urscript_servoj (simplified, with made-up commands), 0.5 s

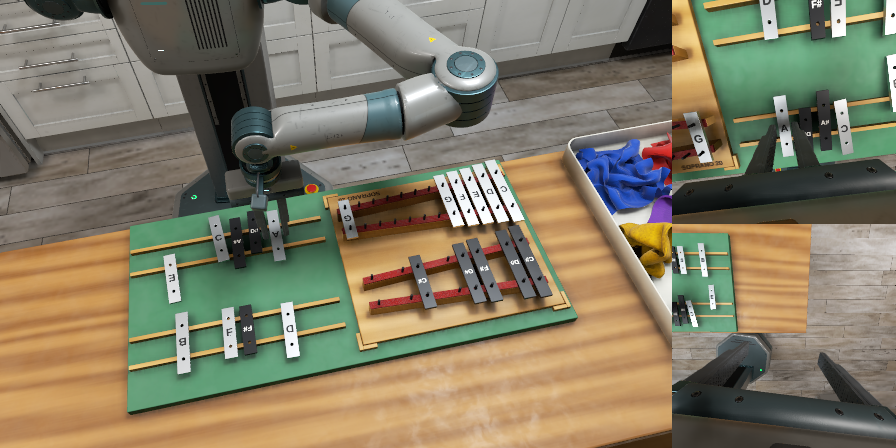R joints -16 135 28 110 132 -80 34, 480 -364 1140, 0 0 -100, 0 -100 0, 128. L joints 88 39 -93 125 86 -87 94, 484 150 850, 0 0 -100, 14 -99 0, 28. Torso joints 628. Base. Camera 1095 259 1727, -57 1 -82, 6 100 -3
right: servoj([-0.2834, 2.3497, 0.4905, 1.9250, 2.3016, -1.4049, 0.6001])
right: rq_move(0)
left: servoj([1.5398, 0.6789, -1.6308, 2.1780, 1.4993, -1.5193, 1.6438])
left: rq_move(200)
set_torso([0.628])
set_base([0.000, 0.000, 0.0000])

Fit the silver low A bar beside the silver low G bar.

left: servoj([1.5250, 0.6773, -1.6385, 2.1754, 1.4803, -1.5121, 1.6439])
set_base([0.000, 0.000, 0.0002])
